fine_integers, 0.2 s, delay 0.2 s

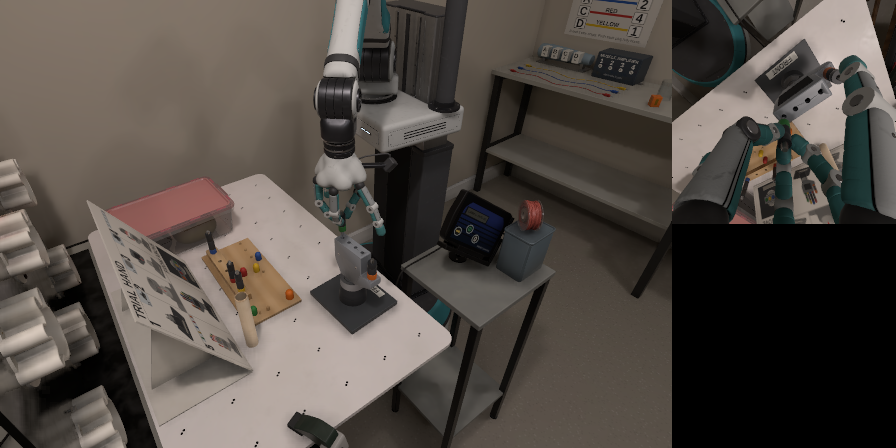R 404 430 233, 0 0 -100, 99 16 0, 10, tips 0 -13 145, 91 -29 145, 8 11 146, -8 10 146, -89 -29 145. Base. Camera 730 1063 743, -35 -72 -60, -89 46 -3
40426,43015,23286,-20307,-23969,4,984,0,-1262,14538,9072,-2907,14490,783,1082,14640,-775,1016,14610,-8933,-2913,14482,0,0,0

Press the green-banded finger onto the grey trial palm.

40361,43040,22983,-20350,-24024,-402,890,0,1305,12571,9064,-2897,14498,-763,-987,12907,674,-1022,12899,-8906,-2898,14495,3,5,0
